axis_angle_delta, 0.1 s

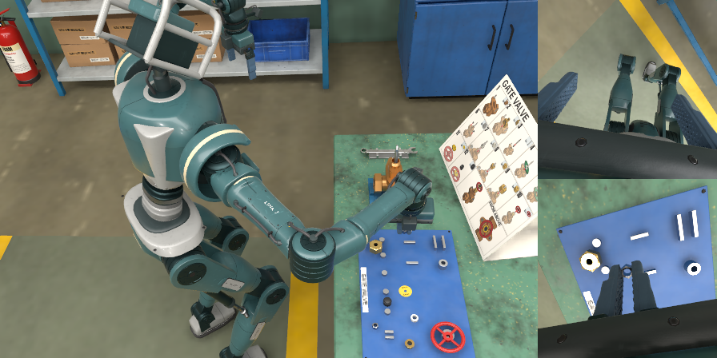R 396 -467 100, 12 15 -98, 79 -62 0, 12. L 313 161 287, 0 0 -100, 0 -100 0, 110. Base. Camera -250 -1054 1196, 31 62 -72, 84 -53 -9

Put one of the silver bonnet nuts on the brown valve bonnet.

right position: 3.0 4.4 1.1; rotation: 0.00 0.00 1.00 0.5; gripper: 0.0
left position: 0.0 0.0 0.0
base: 0.0 0.0 0.0
